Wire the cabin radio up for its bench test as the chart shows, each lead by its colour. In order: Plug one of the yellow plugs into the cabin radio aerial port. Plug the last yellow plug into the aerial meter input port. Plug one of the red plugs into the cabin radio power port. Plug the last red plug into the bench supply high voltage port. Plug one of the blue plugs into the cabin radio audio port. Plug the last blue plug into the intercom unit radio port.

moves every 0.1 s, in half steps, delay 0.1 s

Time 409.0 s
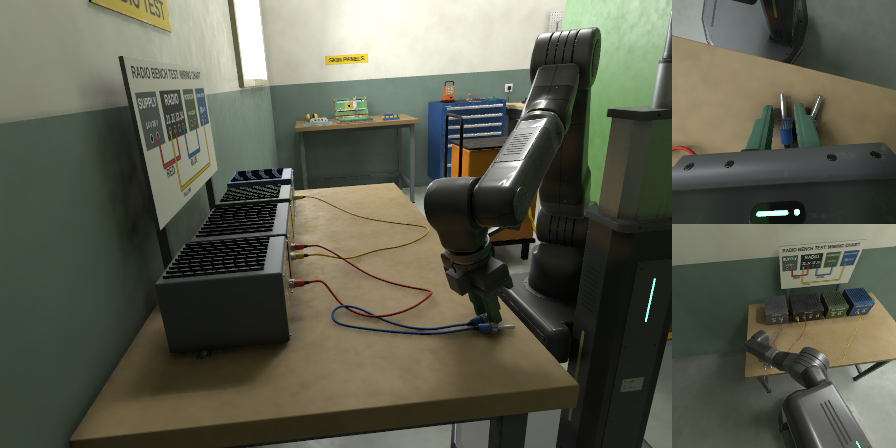C520 R563602403532594513539500408023e606499446

R492500500
R493500499
R491498497
R491498497
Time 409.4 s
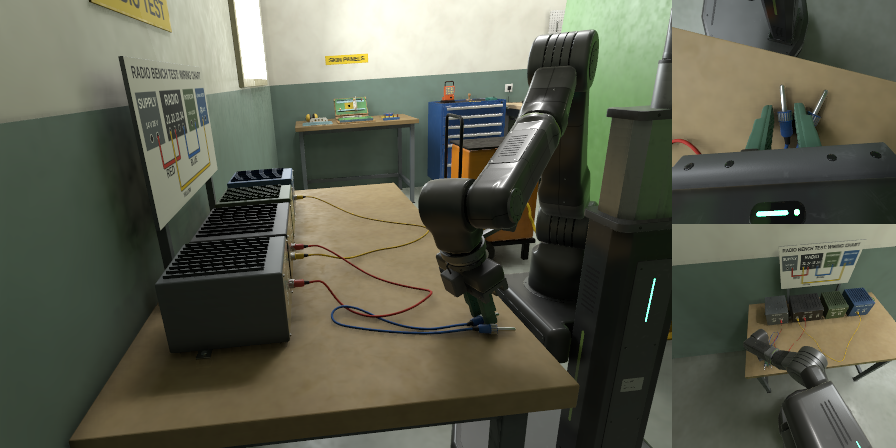C520 R561602402532594514539500408023e604499445

R491498497
R491498497
R491498497
R491498497
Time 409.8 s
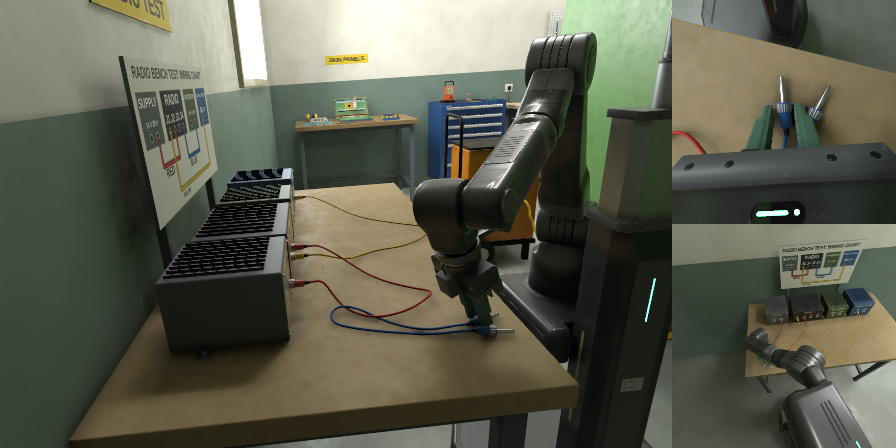C520 R559602401532594514539500408023e603500445

R493498499
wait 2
R501500501
hold
R501498501
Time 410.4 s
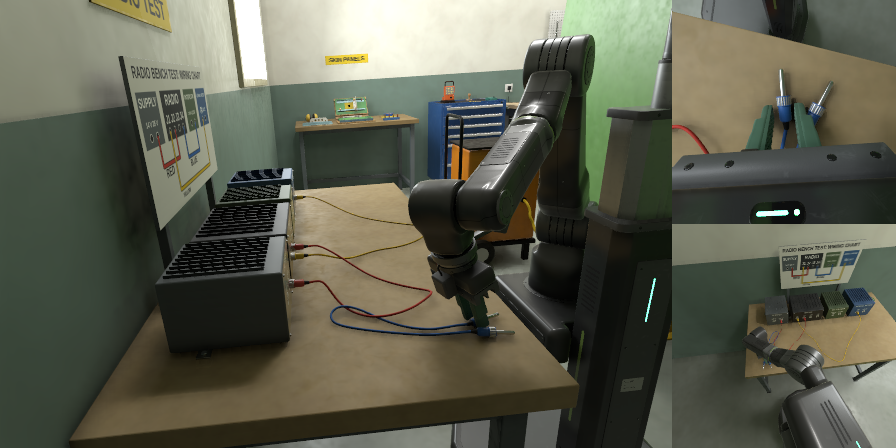C520 R557602401532594514539500408023e602501444

hold
hold
R501500501
R501502501
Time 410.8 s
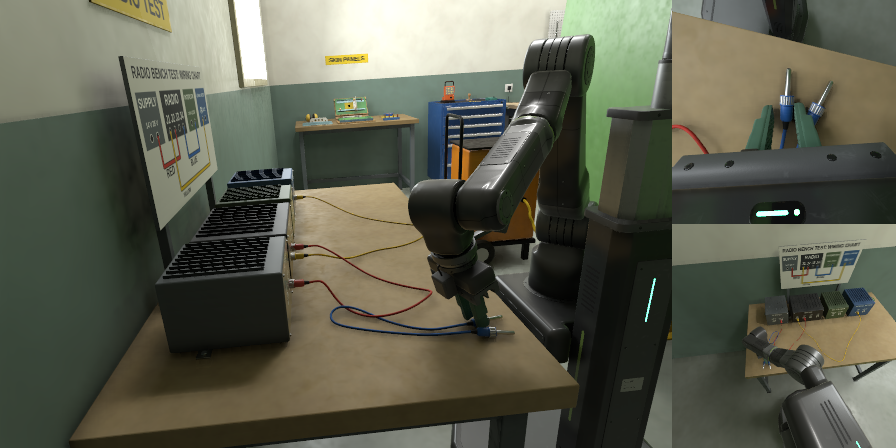C520 R557602401532594513539500408023e602501444

hold
R503502503
hold
R500500503
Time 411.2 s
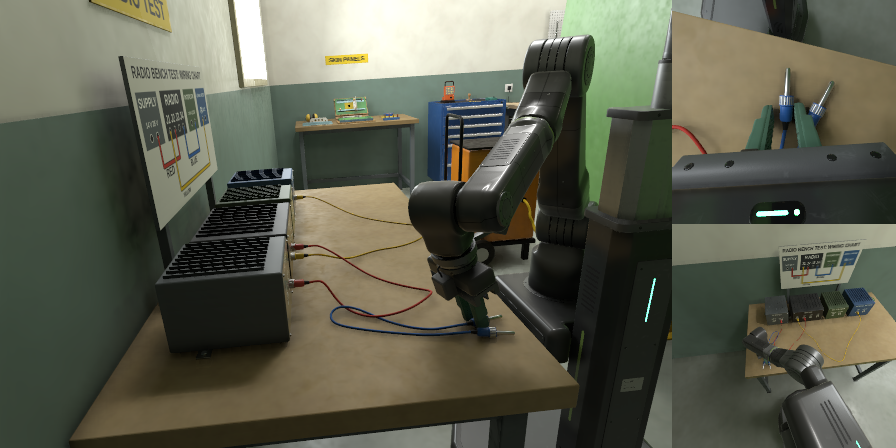C520 R557602401532594514539500408023e602501444

R500500503
R501500501499500501477
hold
hold
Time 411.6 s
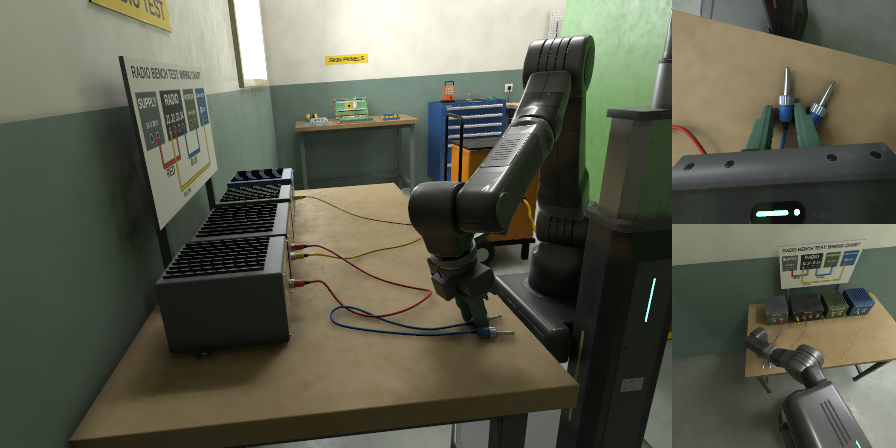C520 R557602401531594513539500408015e602501444

hold
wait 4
R499488501
R497476503
R496464504500502500500
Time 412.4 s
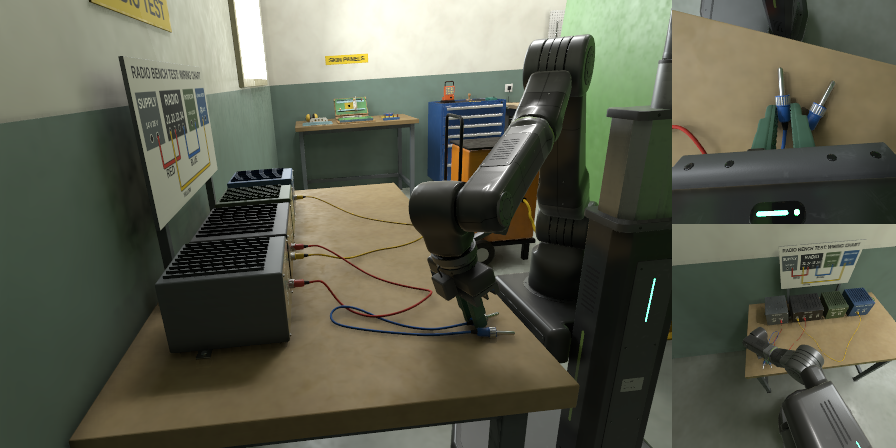C520 R557601401531594513539500408015e603501444

R493454507501504499500
R490442507501508499500
R487436507500512500500
R485434510500520500500
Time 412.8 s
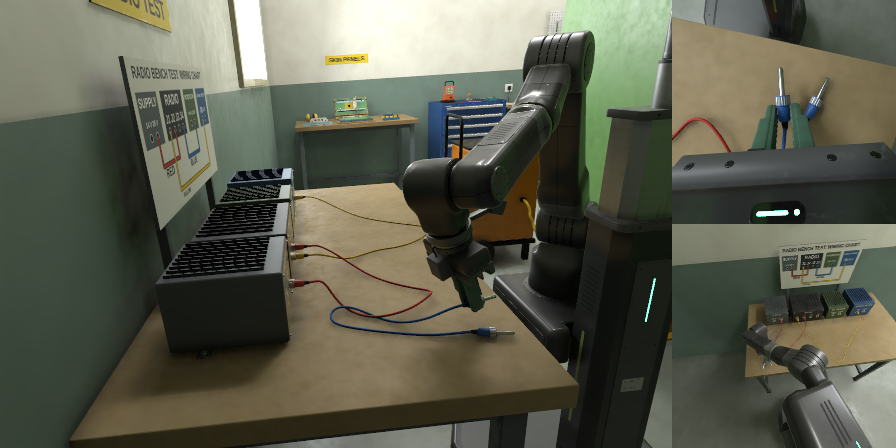C520 R555592401532594513536500407015e603499447

R482438510500528500500
R483446509500532500500
R485452510500534500500
R485460510500536500500
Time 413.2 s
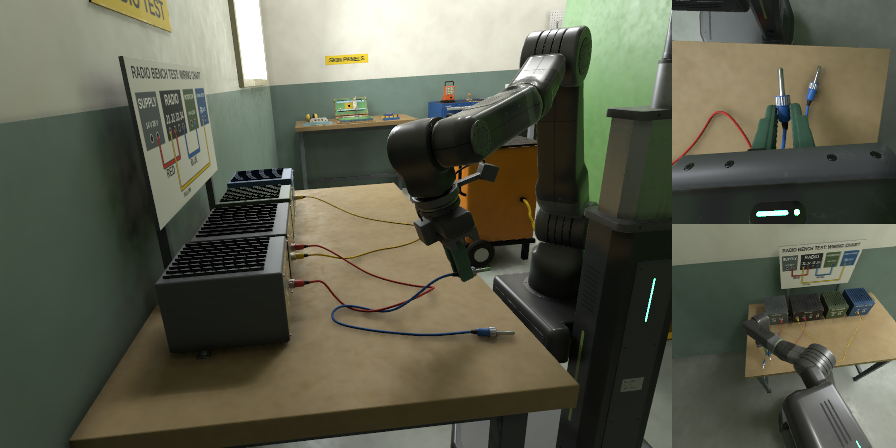C520 R551579403534594506518500402015e604497452

R485466510500536500500
R487470510500536500500
R487472510500536500500
R487476510500534500500
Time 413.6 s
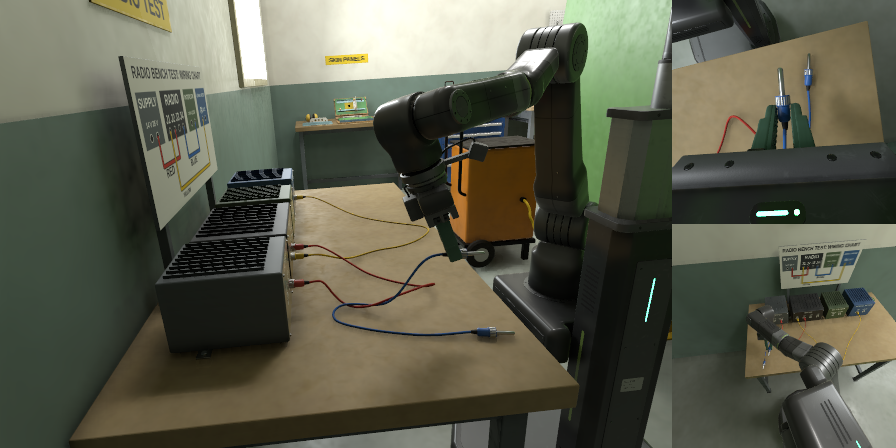C520 R547571405534594496487500401015e604495457

R487478510500534500500
R489478511500536500500
R490480513499536501500
R490484513499536501500
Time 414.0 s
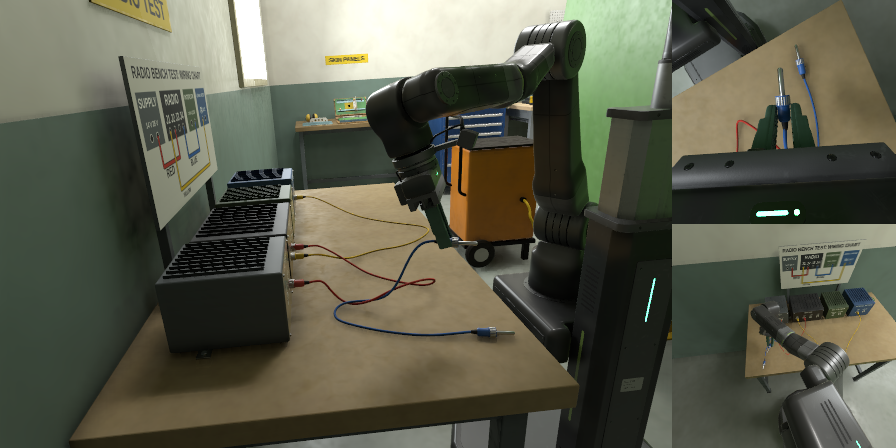C520 R545567406532594488465501406015e605494460

R490488510500536500500
R489488511500536500500
R490488513500536500500
R492488514500536500500
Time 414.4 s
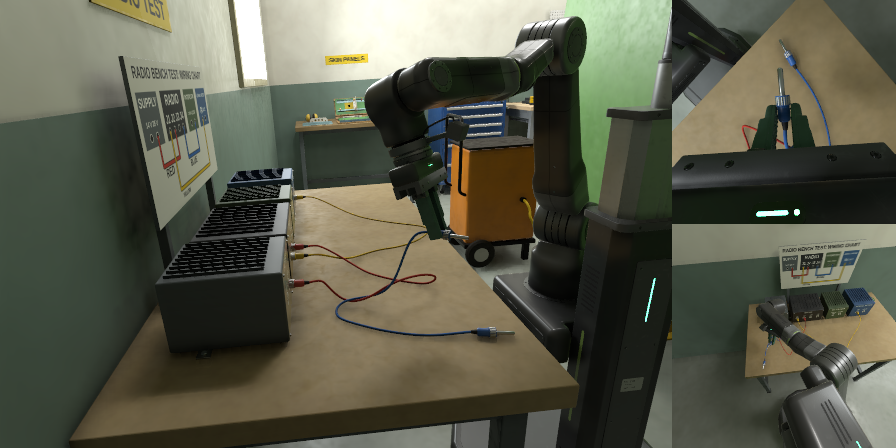C520 R542564409528594480441500419015e607492464

R493488513500536500500
R492488511500536500500
R492488511500534500500
R490490513499534501500
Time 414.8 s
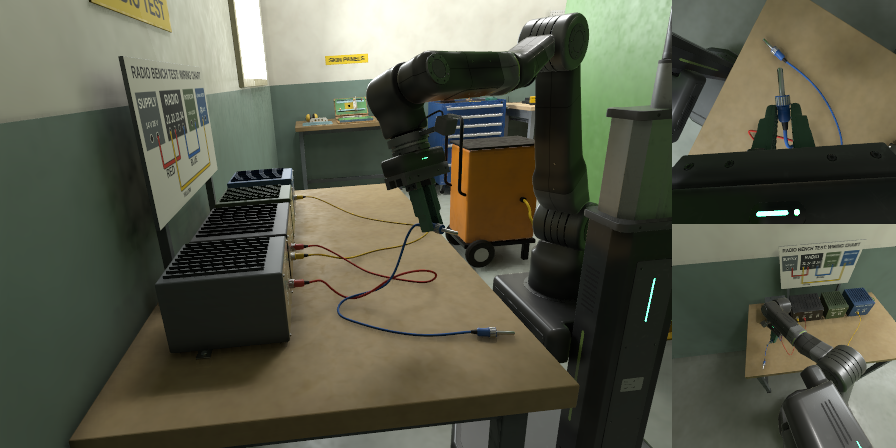C520 R540562411522594473421500438015e610490467

R492492514500536503500
R493492513501536501500
R493490513500536500500
R492492514500536500500
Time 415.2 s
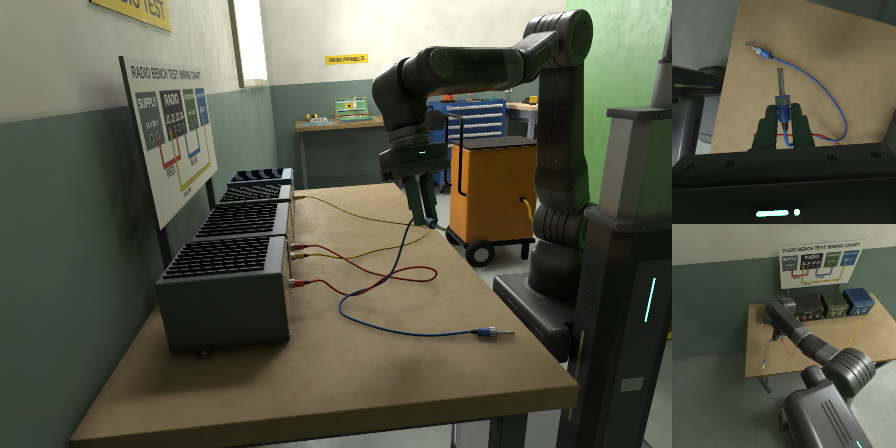C520 R537560413512594468407500464015e614488471

R490492516500536500500
R492492514500536500500
R493494516500536500500
R493492516500534500500
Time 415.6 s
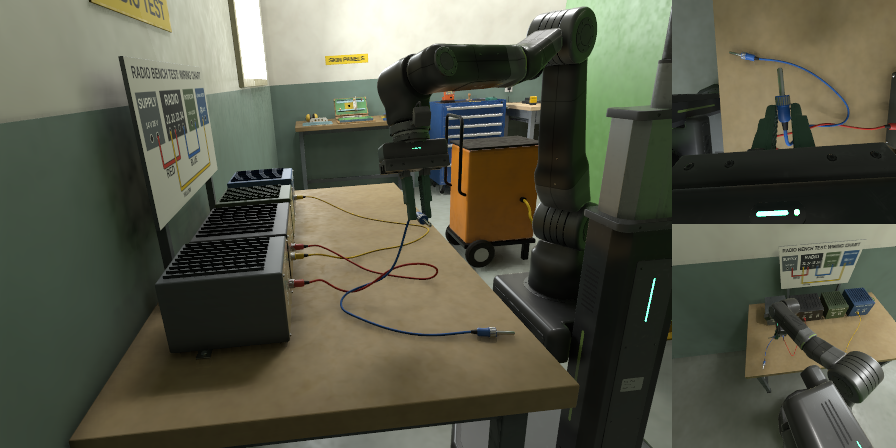C520 R535559416503594466400500491015e618487474

R492494517500534500500
R492496520500536500500
R493496521499536501500
R492496523500536503500
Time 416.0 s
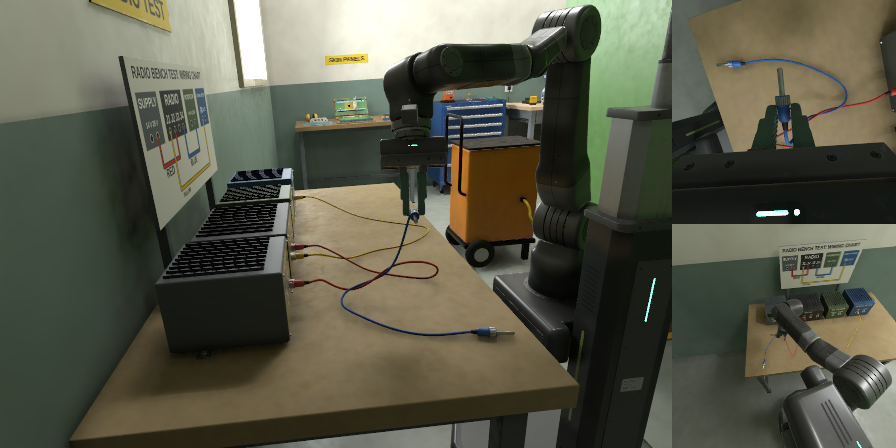C520 R533558420494594466402500518015e621486477

R490498521501536501500
R489498523500536500500
R490498524500536500500
R488498527500536500500
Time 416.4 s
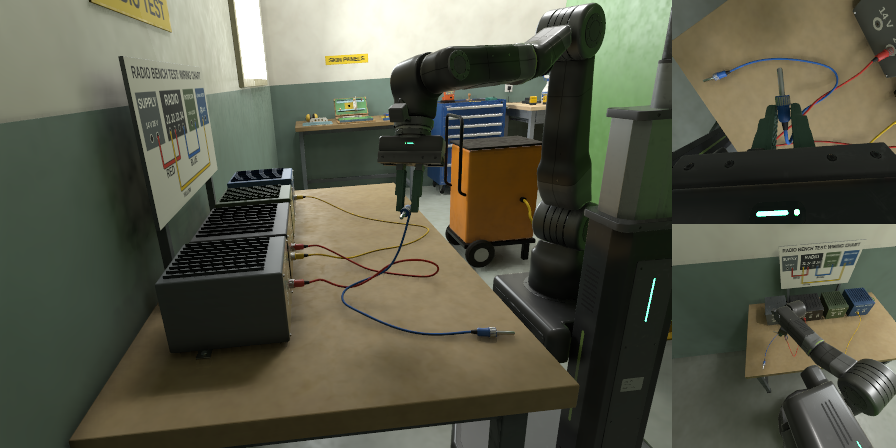C520 R531558423486594469409500540015e623485478

R488500530500536500500
R486502531500536500500
R488502533500536500500
R488504536500536500500
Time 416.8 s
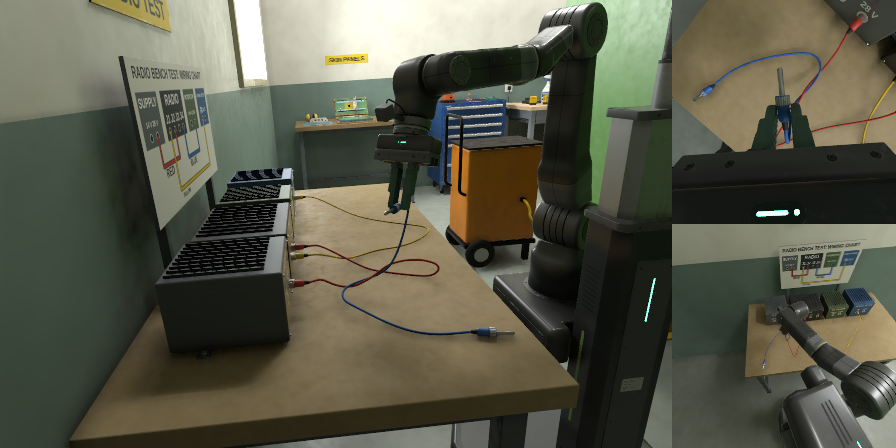C520 R527558430478594474425500566015e625485480

R488502538501536501500
R486502540501534501500
R488504541500534500500
R486504543500536500500
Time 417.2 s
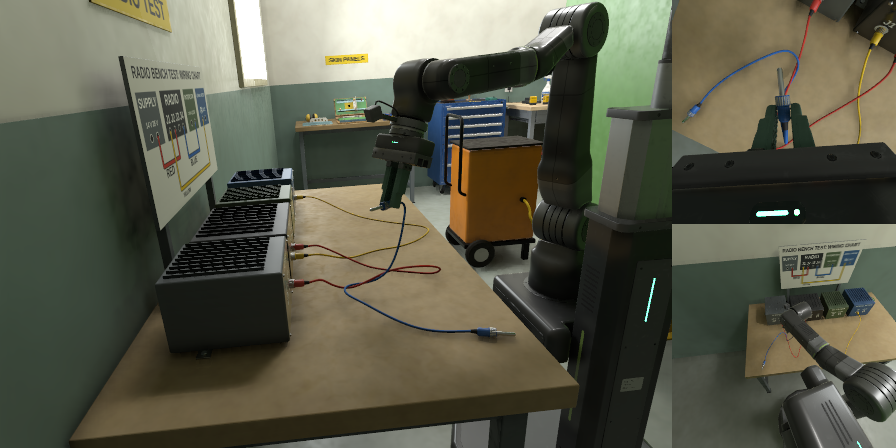C520 R524559438472594482445500584015e626485481

R486504543500536500500
R489506540500532500500
R491506535501528501500
R492504528501522501500
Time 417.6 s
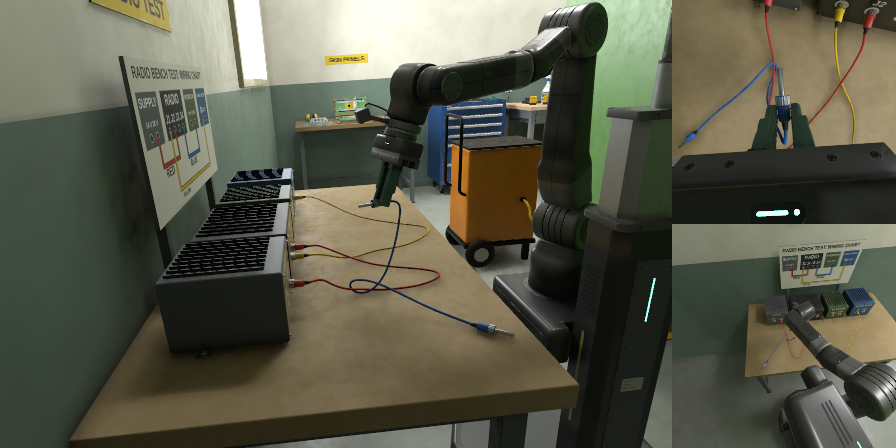C520 R521560445468594488465500594015e626485481

R496504521500514500500
hold
R501498504500502500500
hold
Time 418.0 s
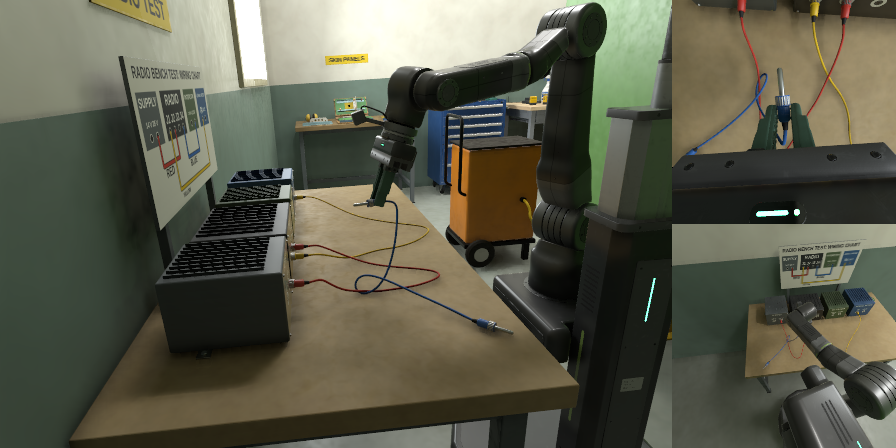C520 R520561450467594492476500597015e625485481

hold
hold
R502502510499502501500
R499504518
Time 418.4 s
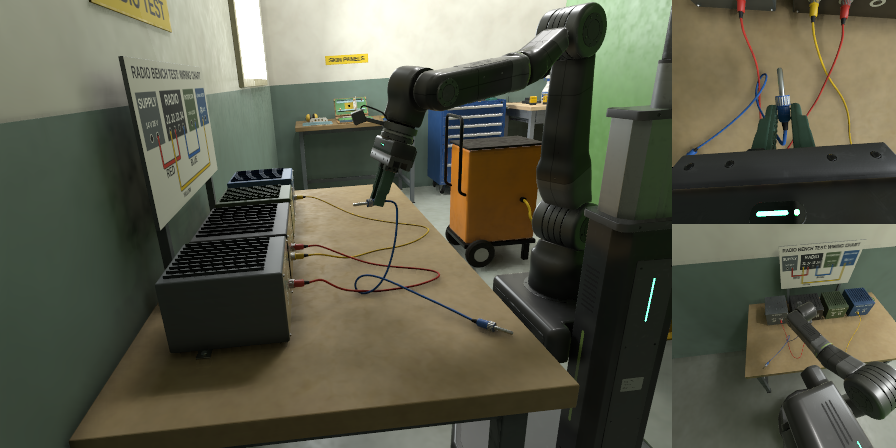C520 R520561450467594492477500597015e625485481

R495506531500504500500
R491508538500506500500
R487512545500506500500
R484514551500506500500
